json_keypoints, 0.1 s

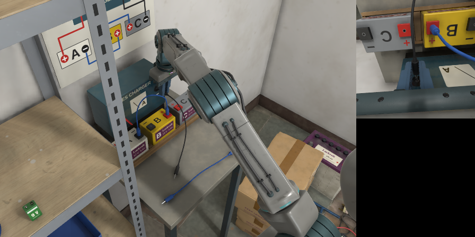R 725 -73 146, 13 3 -99, -17 99 0, 12. Base. Camera -16 404 907, 56 -41 -72, -59 -81 -1
{"arm": {"points": [709.3, -75.7, 264.7, 728.1, -88.1, 145.8, 722.7, -56.9, 145.9]}, "base": [0.0, 0.0, 0.000]}

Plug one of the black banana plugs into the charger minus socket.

{"arm": {"points": [712.9, -75.7, 265.8, 730.7, -82.5, 146.9, 727.3, -62.8, 147.0]}, "base": [0.1, 0.0, 0.000]}
